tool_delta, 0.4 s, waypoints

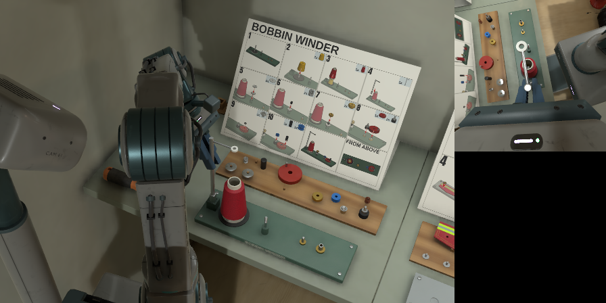R -26 883 830, 40 88 -25, -53 0 -85, 8. Base. Camera 1046, 1 72 70, 100 -1 0

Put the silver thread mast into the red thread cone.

R496501508500499500492 B500500500
